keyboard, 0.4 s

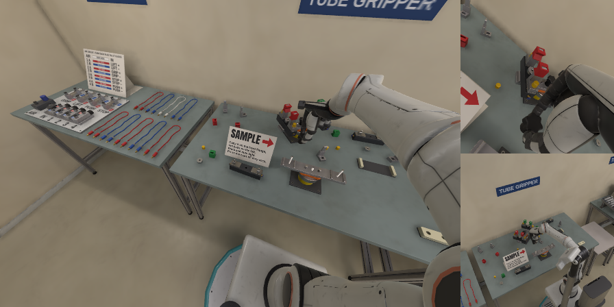R 315 443 488, -1 100 0, 21 0 98, 18, tips 21 38 176, 22 90 178, 9 64 89, -15 61 79, -31 60 72. Base. Camera 643, 0 76 65, 100 0 0

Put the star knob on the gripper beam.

> d36 f19 s73 q3 x16
